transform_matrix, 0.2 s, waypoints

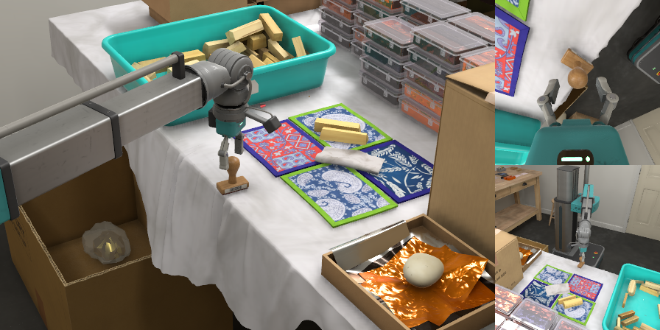R 313 -800 73, 0 0 -100, -57 82 0, 55. Camera -865 -162 888, 74 -42 -53, -50 -87 -1
matrix: -0.820 -0.572 -0.004 0.313 -0.572 0.820 0.001 -0.800 0.003 0.003 -1.000 0.073; gripper: 0.055

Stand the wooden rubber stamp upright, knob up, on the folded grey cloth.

matrix: -0.820 -0.572 -0.004 0.313 -0.572 0.820 0.000 -0.800 0.003 0.003 -1.000 0.049
